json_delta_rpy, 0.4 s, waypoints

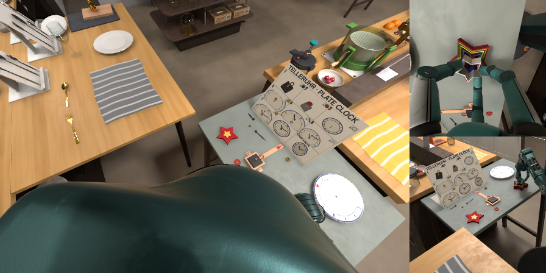R 244 -281 69, 0 1 -100, -30 95 1, 27, tips 0 -40 152, 11 6 153, -11 6 153. Base. Camera 89 25 777, 44 18 -88, 38 -93 0

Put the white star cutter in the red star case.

{"arm": {"position": {"x": -0.1, "y": -0.8, "z": -8.2}, "rotation": {"roll": -0.7, "pitch": 0.2, "yaw": -0.8}, "grip": 0.08, "thumb": {"thumb_x": 0.0, "thumb_y": 2.1, "thumb_z": -0.5}, "index": {"index_x": -2.4, "index_y": -1.7, "index_z": -1.3}, "middle": {"middle_x": 2.4, "middle_y": -1.6, "middle_z": -1.3}}, "base": {"forward": -0.1, "left": 0.0, "turn_left": 0.0}}
